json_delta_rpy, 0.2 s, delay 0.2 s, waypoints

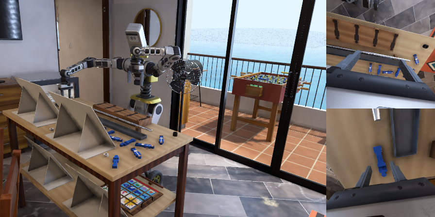R 512 -390 49, 0 0 -100, 100 5 0, 52. L 411 349 289, 0 0 -100, 0 100 0, 110. Base. Camera 1554 1567 610, -73 -62 -29, -65 75 5

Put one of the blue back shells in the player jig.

{"right": {"position": {"x": -0.6, "y": -0.9, "z": -33.9}, "rotation": {"roll": 0.0, "pitch": -0.1, "yaw": 0.4}}, "left": {"position": {"x": -0.1, "y": 0.0, "z": 0.1}}, "base": {"forward": -0.5, "left": 0.0, "turn_left": 0.0}}
